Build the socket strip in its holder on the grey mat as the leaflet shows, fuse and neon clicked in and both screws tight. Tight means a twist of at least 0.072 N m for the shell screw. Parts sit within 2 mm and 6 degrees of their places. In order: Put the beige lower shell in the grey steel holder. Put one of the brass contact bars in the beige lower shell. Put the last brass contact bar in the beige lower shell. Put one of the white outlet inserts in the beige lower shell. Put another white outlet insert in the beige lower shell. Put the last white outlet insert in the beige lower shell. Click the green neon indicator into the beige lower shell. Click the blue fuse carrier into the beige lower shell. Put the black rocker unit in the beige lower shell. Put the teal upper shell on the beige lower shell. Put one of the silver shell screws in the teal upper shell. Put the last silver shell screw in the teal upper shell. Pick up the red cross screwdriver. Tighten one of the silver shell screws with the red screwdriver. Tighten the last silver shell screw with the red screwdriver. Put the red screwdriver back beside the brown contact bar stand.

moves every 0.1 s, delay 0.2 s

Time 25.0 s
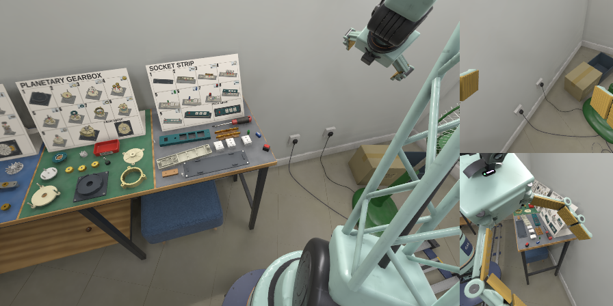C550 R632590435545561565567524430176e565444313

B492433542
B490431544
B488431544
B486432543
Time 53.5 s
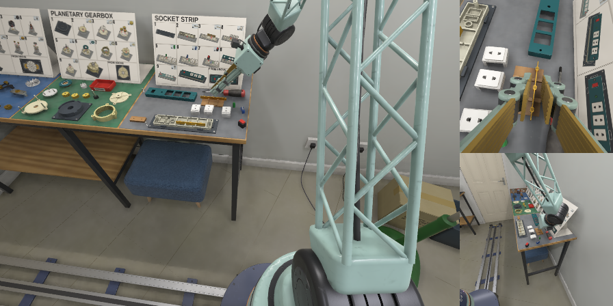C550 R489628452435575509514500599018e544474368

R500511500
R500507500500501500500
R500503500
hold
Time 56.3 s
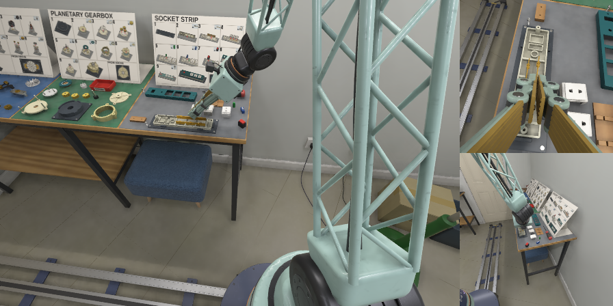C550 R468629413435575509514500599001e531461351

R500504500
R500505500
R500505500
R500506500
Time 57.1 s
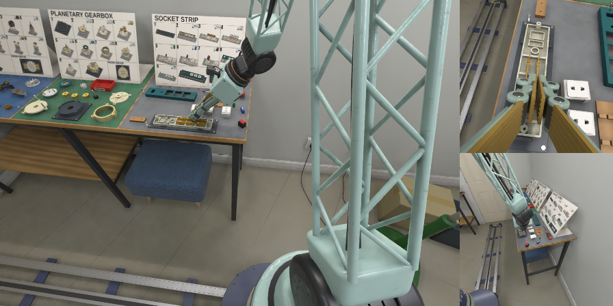C550 R468632413435575510514500599001e531463353

R500500500500500501514
hold
R500499500
R500493500500500500504
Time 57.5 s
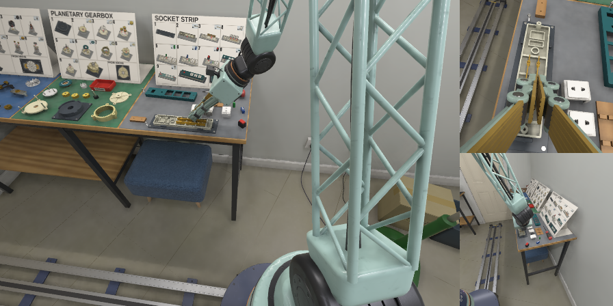C550 R468632413435575510514500599001e531463353

R500486500
R500488499
hold
hold
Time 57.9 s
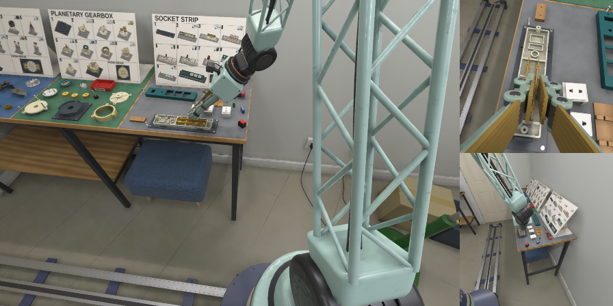C550 R468629413435575510514500599007e531461351

hold
hold
hold
R500495507500500500540
R500491516500499499540
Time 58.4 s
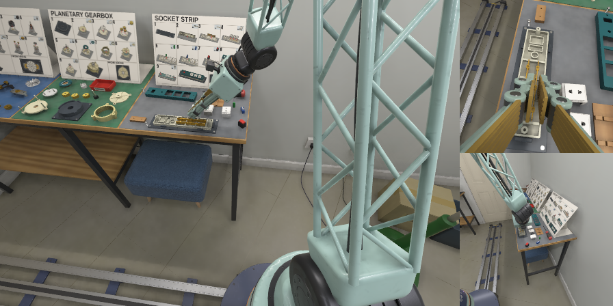C550 R468628413435575510514500599007e531461350

R500492529500497499540
R500497539500496499540
R500504539500496499537
R500508530500497500500
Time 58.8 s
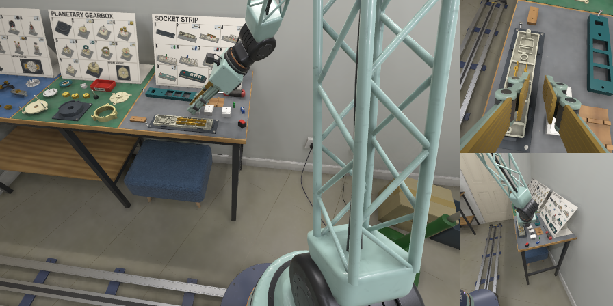C550 R468626422435576508511500599032e532461351

R500506517
R500503506501500500500
hold
R500500500501501500500
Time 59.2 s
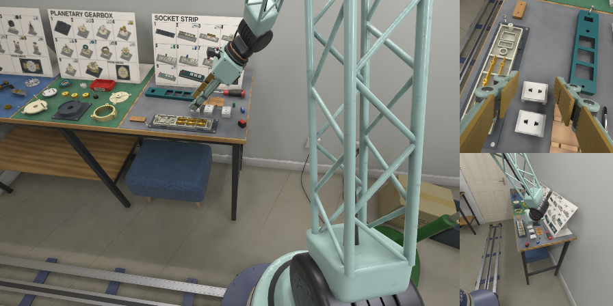C550 R468628432436576504507501600062e532468359

R500501500
R500505500
R500511500
R500515500
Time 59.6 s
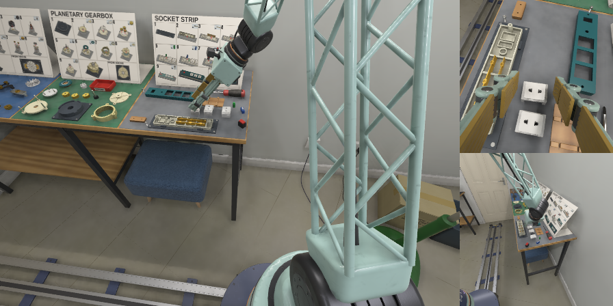C550 R468628432436576505507500600062e532468359

R500514500
R500509500
hold
hold
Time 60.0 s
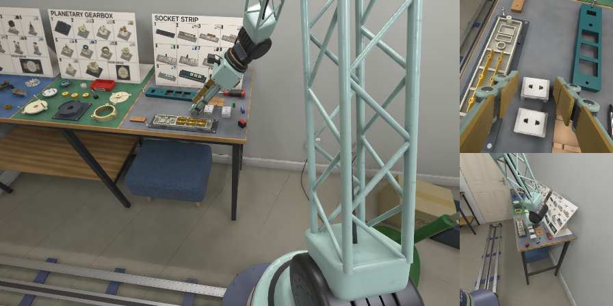C550 R468634432436576505507500600062e531471363

hold
R500500500500500500460
R500500500500500500460
R500500500500500500460
R500500500500500500460
R500500500500500500460
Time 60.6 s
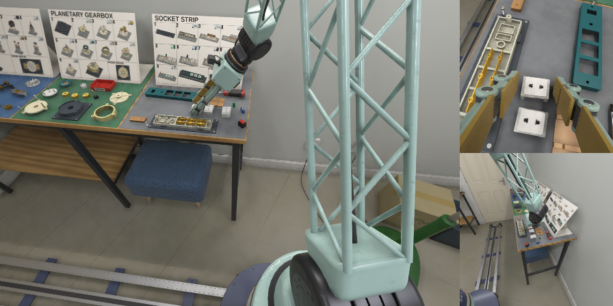C550 R468634432436576505508500600061e531471363

R500500500500500500490
R499496498500500500490
R497489496500500500490
R492482488500501500500
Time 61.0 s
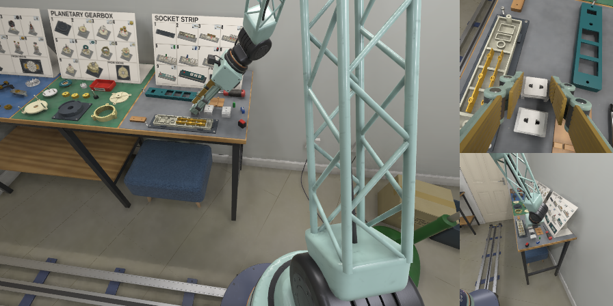C550 R468634432436576505508500600046e531471363

R484480476500502500500
R477483466500504500500
R474488461500504500500
R478496466500502500500
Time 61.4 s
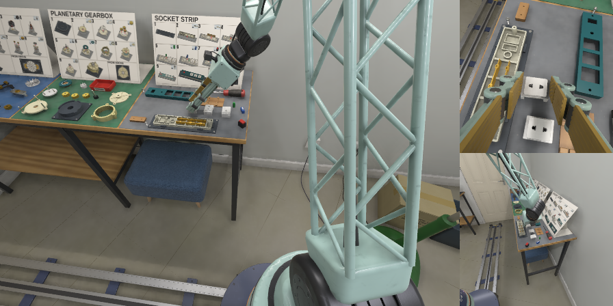C550 R465628427435576506509500600046e530466356

R485505477499501500500
R493509488
R497506496
hold
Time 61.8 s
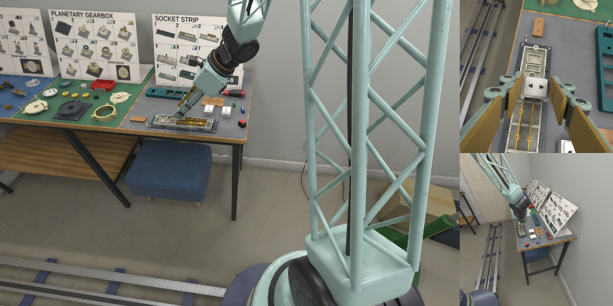C550 R456626414437577511515499599046e524459346

hold
hold
R500501500
R500503500
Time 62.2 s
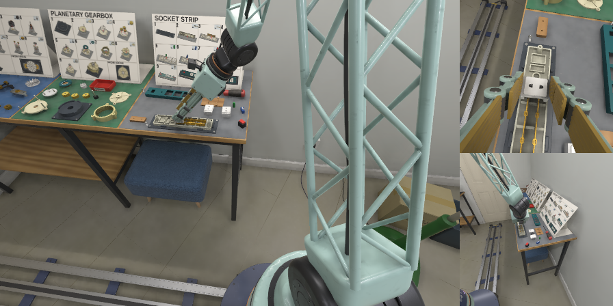C550 R455627413436577509514500599046e523460347

R499506500
R499508500500501501500
R500510500
R501509500
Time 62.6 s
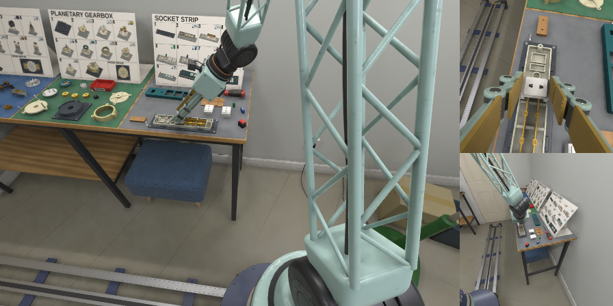C550 R455628413436577509514500599046e523461348

R500506500
R499504500
hold
hold
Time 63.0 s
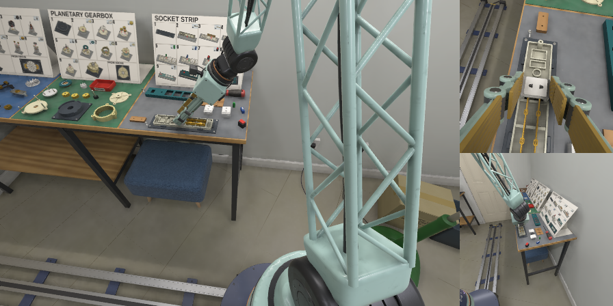C550 R455632413436576509515500599046e522463351

R500501500500500500516
hold
hold
hold
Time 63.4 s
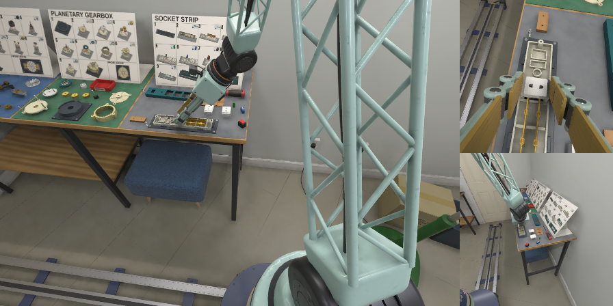C550 R455632413436576510515500599048e522463351

R500496500
R501488501
R508481506
R520479513
